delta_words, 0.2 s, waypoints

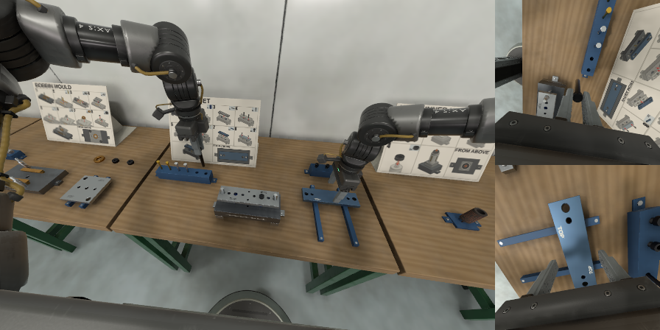R 323 506 361, 0 100 0, 14 0 99, 76. L -163 361 427, 0 100 0, 14 0 99, 17. Base. Camera 577, 0 72 70, 100 0 0

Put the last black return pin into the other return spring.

R right 0 L right 38 up 1 near 32 tipaway 0 close 3 B500500500
